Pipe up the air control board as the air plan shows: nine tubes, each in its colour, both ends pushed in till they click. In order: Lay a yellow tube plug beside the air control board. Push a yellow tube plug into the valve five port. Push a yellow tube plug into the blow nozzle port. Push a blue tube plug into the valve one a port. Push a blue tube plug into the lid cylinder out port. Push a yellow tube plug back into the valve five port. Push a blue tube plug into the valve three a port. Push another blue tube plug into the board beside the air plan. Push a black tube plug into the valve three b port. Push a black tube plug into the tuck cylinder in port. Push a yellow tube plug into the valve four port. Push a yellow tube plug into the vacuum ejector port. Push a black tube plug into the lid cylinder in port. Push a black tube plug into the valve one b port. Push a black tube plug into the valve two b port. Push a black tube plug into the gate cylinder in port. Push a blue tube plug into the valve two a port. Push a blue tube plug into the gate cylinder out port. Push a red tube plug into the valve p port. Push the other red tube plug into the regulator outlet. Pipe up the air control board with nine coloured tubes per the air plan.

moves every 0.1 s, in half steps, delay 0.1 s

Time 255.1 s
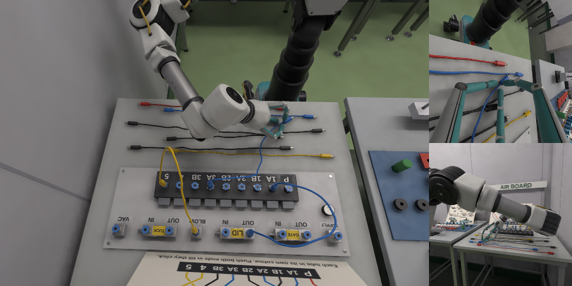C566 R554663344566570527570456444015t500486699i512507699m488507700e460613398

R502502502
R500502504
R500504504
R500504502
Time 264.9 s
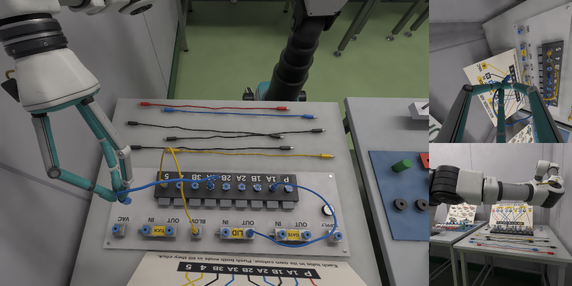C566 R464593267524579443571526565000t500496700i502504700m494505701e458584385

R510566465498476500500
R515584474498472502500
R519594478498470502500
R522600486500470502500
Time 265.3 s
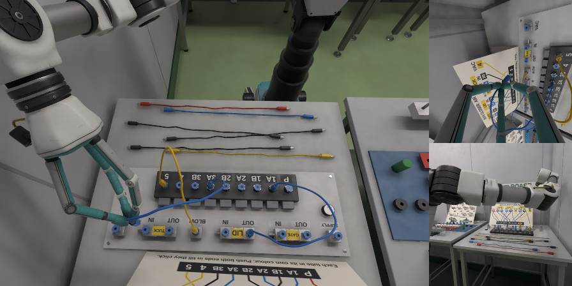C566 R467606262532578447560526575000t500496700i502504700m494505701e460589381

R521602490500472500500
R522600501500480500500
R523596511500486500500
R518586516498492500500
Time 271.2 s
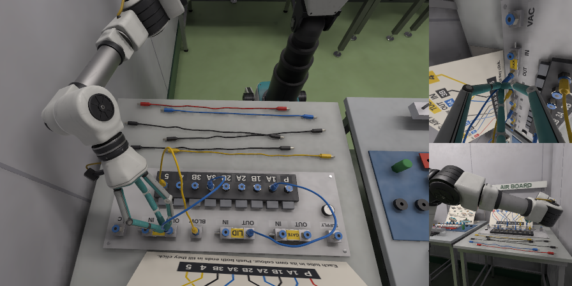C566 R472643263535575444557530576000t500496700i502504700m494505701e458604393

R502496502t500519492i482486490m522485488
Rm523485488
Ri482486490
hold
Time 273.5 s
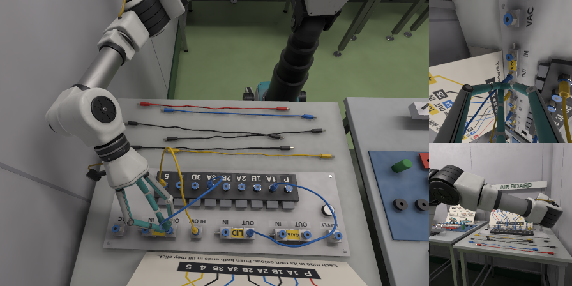C566 R472645263535575444557530576000t500497700i501503699m495504700e458605393

R502516502
R502518502
R502518502
R502520502
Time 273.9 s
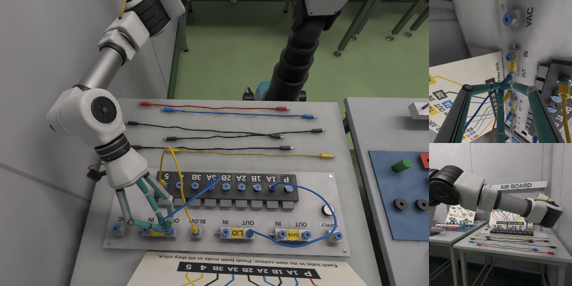C566 R471645263535575444557531576000t500497700i500503698m495503700e458605394

R504516502
R504518502
R504518502
R502520502
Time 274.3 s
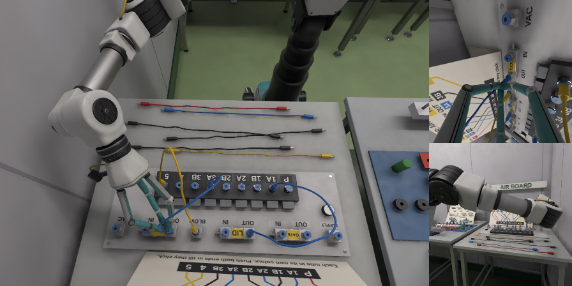C566 R472646263535575443558531576000t500497700i499504698m494503700e458605394

R502498500500500500500
R502498502502500500500
hold
hold
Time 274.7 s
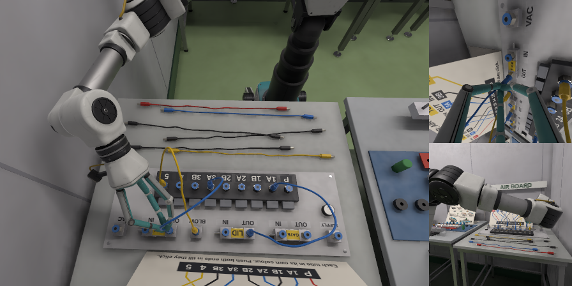C566 R472646263535575443558530576000t500497699i498505698m495503700e458605394

R502502502
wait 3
R502500502
R502498502
R502494502
R502492504
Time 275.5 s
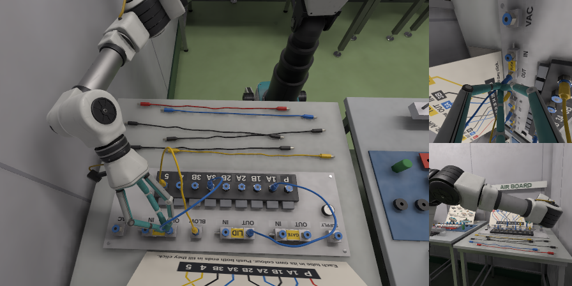C566 R472645263535575444558530576000t500497699i498505698m495503700e458605393

R502490504
R502488502t500527488i475480485m533481481
R502486502t500519493i485485492m523486489
R504484502t500515494i489488494m519489491
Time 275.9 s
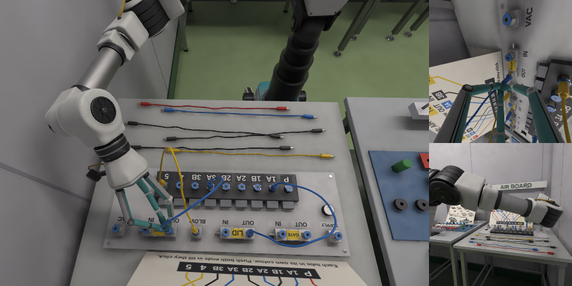C566 R471645263535575444557530576000t500497699i498505698m495503700e458605394

R504484502t500518493i485486492m522486489
R504496502t500522490i480483488m528483485
hold
hold
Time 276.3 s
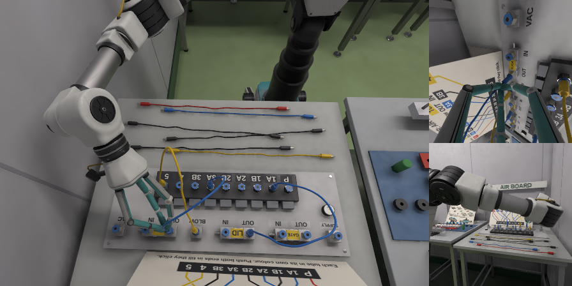C566 R472644263535575444557530576000t500497700i499505698m495504701e458604393

R502496504
hold
hold
Rt500524489i477481486m531481483
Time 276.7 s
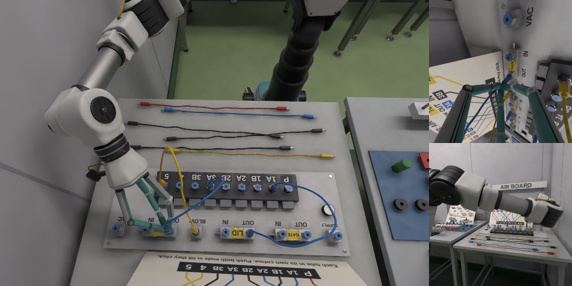C566 R472645263535575444557530576000t500497700i499505698m495504701e458604394

Rt500526488i476480485m532481482
Rt500528486i473478482m535479479
Rt500529486i472478481m536478478
Rt500520490i481483487m527484484
R502498502t500499497i501495497m506496494
Rt500483499i518504501m489505498
Rt500481501i521506503m486508500
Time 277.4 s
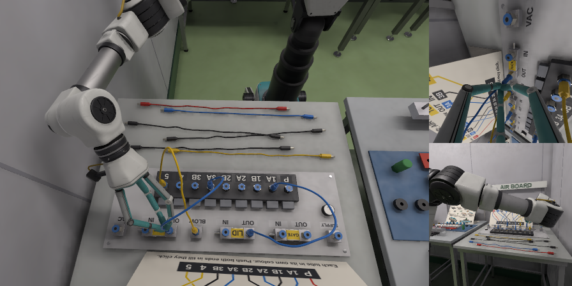C566 R472645263535575444557530576000t500496699i499505697m494504700e458604394

R499492506t500482502i516507503m485508501
R499494512502502500500t500494501m493504501
R496494514t500501500i501501500m499500500
R496492514500504500500m502499500
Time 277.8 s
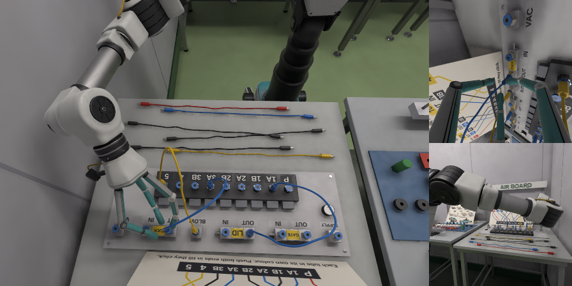C566 R471644264535575444558530576034t500476700i519511700m479512699e458604394

R494490513
R494490513500504502500
R494490513500504502500
R495490511500504500500
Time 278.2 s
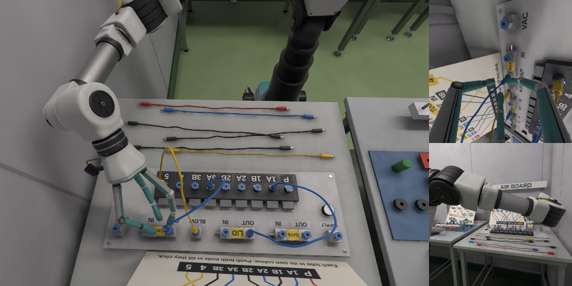C566 R470643266534575443559530575031t500479700i519511700m481511699e456603396

R493490511500504500500
R491488511500504500500
R492488513500504500500
R492488513500504500500i499500500
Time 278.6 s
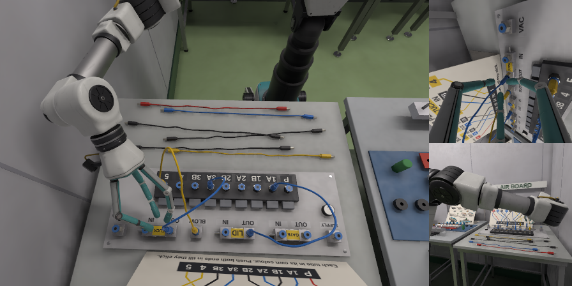C566 R468642267532575443561530573031t500479700i519511700m481511699e455602398

R493490511500506500500
R491488511
R493488509500506500500
R493488511500506500500
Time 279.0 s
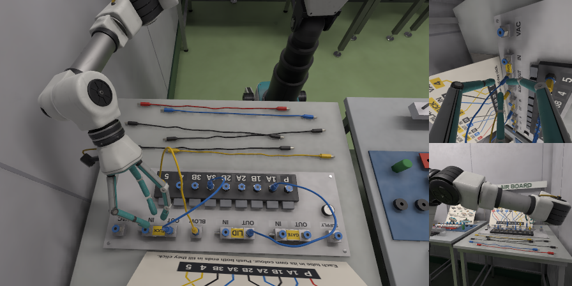C566 R466641269530575442563530571030t500479700i518511700m481511699e454600401

R495490509500506500500t500501500i500499500m501499500
R493488509500506500500
R493488509500506500500
R491488509
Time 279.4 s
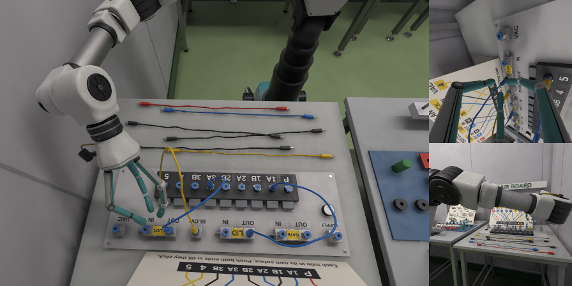C566 R465640270528575441566530569029t500479699i518510700m482510699e453598403

R493488509500506500500
R491488507i499500500
R491488507500506500500
R491488507500506500500
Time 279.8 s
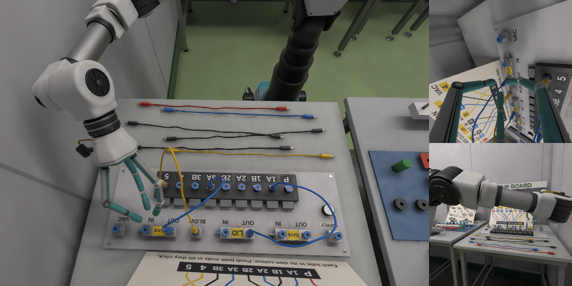C566 R463638271527575440568530567028t500479699i518510700m482510699e452597404

R491488507
R493490507500506500500
R493490507
R495490507500504502500
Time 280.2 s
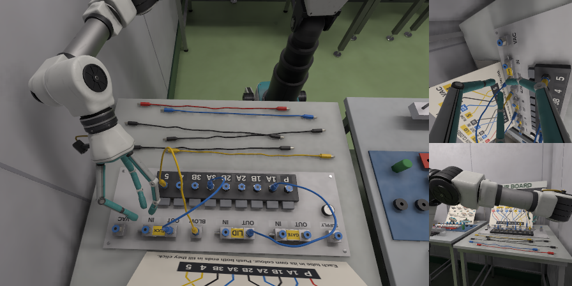C566 R461637272525575439570529565028t500479699i517510700m482510699e451596405

hold
R500494504
hold
hold
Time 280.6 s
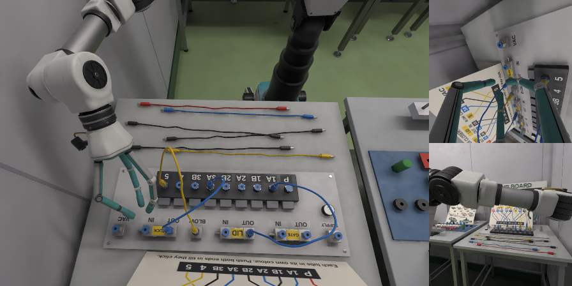C566 R460636272523576439571530564028t500479699i517510700m482510699e451595406

hold
Re498486500
Re494472501
Re494464503
R502496502e494468501
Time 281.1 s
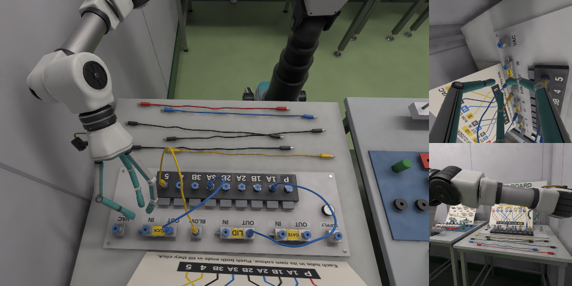C566 R460636272523576439571530564028t500479699i517510700m482510699e450591407

Re496472500
Re498476500
Re498478500
hold
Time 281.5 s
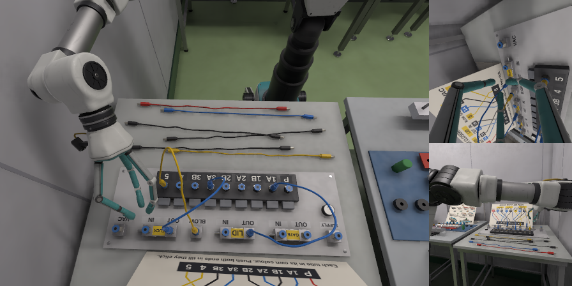C566 R460636272523576439571530564028t500479699i517510700m482510699e449587407

Re498482498
hold
Re498478498
hold
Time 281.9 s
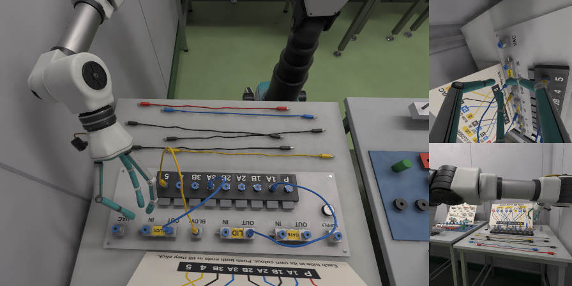C566 R460636272523576439571530564028t500479699i517510700m482510699e449583407

Re500480498
hold
Re500484496
hold
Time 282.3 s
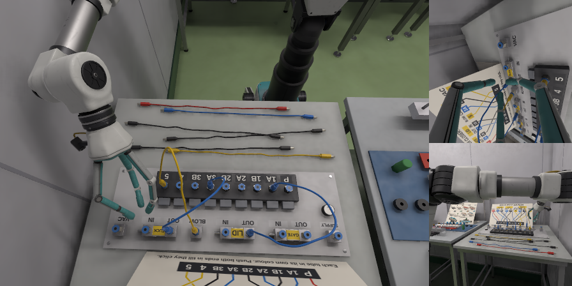C566 R460636272523576439571530564028t500479699i517510700m482510699e449579407

hold
hold
hold
hold
R495488506500508500500t500502500i499499500m502499500
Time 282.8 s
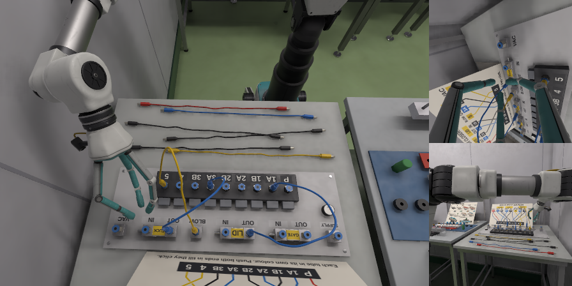C566 R460636272523576439571530564028t500479699i517510700m482510699e449578407

R485482508498514500500t500505499i494496498m505497499
R474472517498524500500t500502500i498499500m501499500
R467468524498532500500t500503499i496498499m503498499
R464468534500538498500t500511496i487493495m513493495
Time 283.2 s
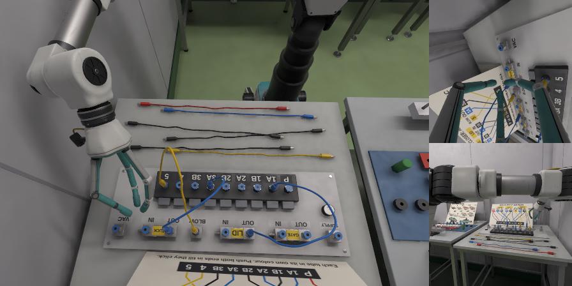C566 R456634273518575437576530557021t500483699i514508699m485508699e448577411

R465470542500542498500t500503501i498499501m503499501
R463480556500536500500t500506499i492495498m508496498
R464486568500528500500t500496502i506504503m495503503
R466490587500522500500t500497501
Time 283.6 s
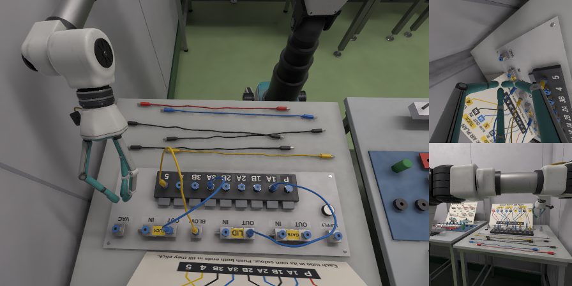C566 R449630280504575434587530539003t500490698i506503697m493504697e446575420

R473492598502518500500e494496588
R481496594506510505500
R491498581511502509500i501500500
R496500566517490514500
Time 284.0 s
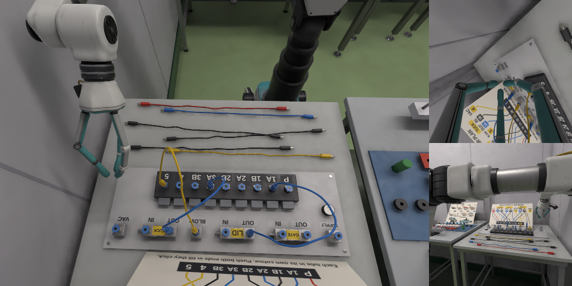C566 R443629295497576435590531531015t500486699i512507699m488507699e446574434

R500500556522482519500
R500502550526476521500
R501506546529474524500
R503510541529472524500
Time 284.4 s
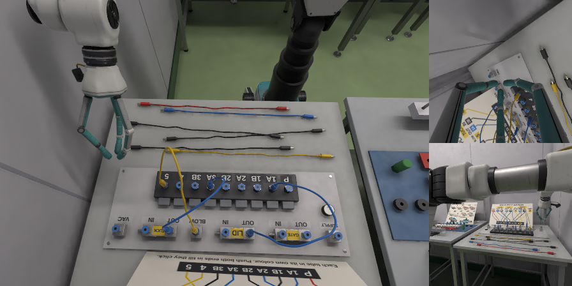C566 R443630305494582444583535544015t500486699i512507699m488507699e446573436

R504512539529472524500
R504512535528474523500
R506512531528474523500
R507512525527474525500
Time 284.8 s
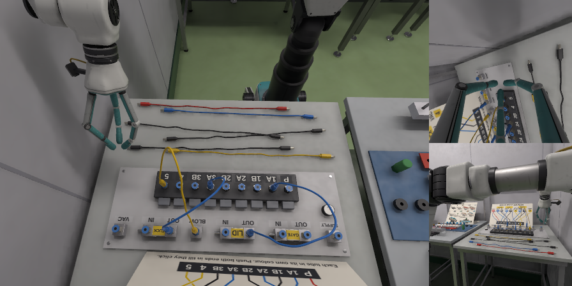C566 R442633312490590457569537562015t500486699i512507699m488507699e446573433

R506512521528474523500
R504512517528474523500
R505512513528474523500
R509510511529474526500
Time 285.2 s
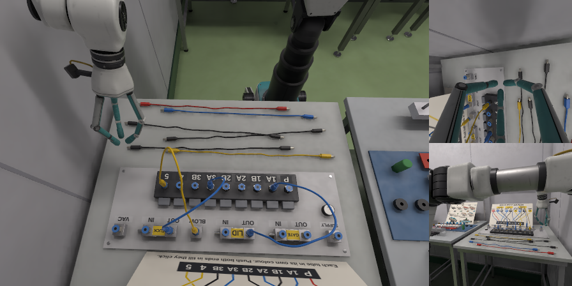C566 R443636316485593467556535575015t500486699i512507699m488507699e446574430

R511510511529474526500
R513508510527474525500
R515508510528474523500
R517508510528472523500
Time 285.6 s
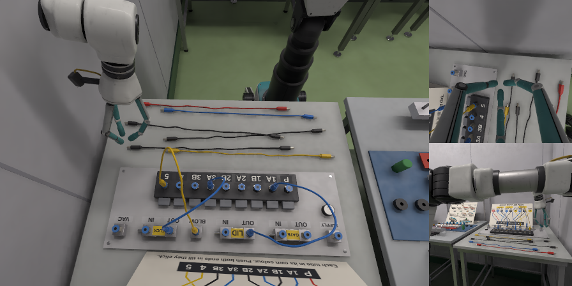C566 R443638318474595481536528589015t500486699i512507699m488507699e446575421

R517510508528474523500
R517512508528474523500
R519512508527474525500
R521512506527472525500
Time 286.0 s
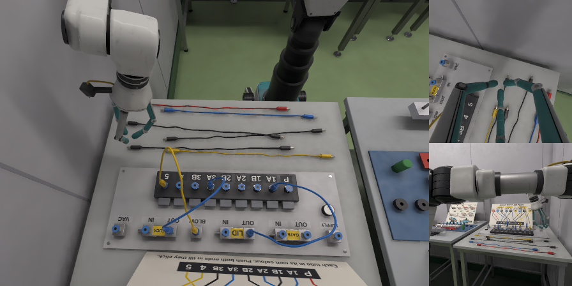C566 R445640320464593491519517597015t500486699i512507699m488507699e447576413

R521512506527472525500e509504455
R519514506528474523500e511502455
R519516506528474523500
R519520506528474523500
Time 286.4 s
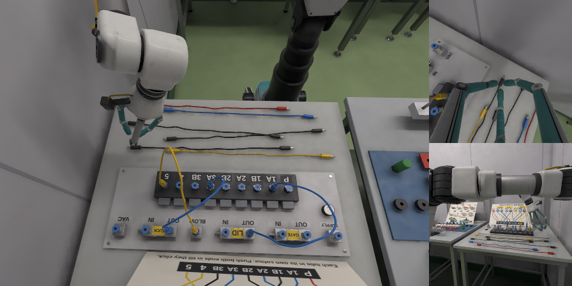C566 R447643321452587498501503600015t500486699i512507699m488507699e449577406

R517524506528474523500
R516526504528474523500
R513526506527474525500
R514530504527474525500
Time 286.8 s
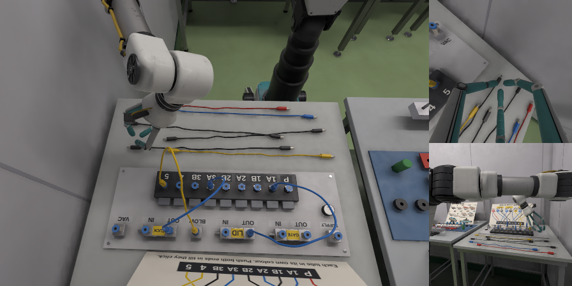C566 R449646322441581503489488599015t500486699i512507699m488507699e451578401

R511534505528474523500
R506544503524476521500
R502552504520480516500
R496552504515486514500
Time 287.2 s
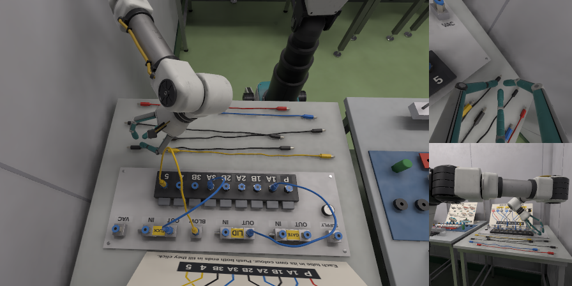C566 R450652322430572505477471593015t500486699i512507699m488507699e453581394

R496544504509490509500
R498528504
hold
hold
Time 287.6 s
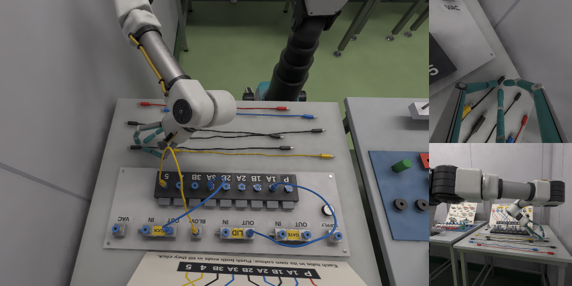C566 R449660323425566505473463589015t500486699i512507699m488507699e454584392

hold
hold
R502500502
R502504500
R502508500
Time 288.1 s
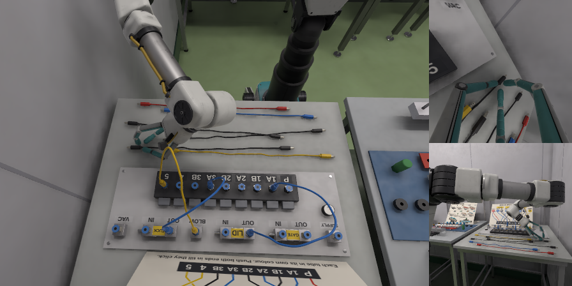C566 R449660323426567505473463589015t500486699i512507699m488507699e454584392

R502510500
R502512502
R504510502
R504508502502500502500
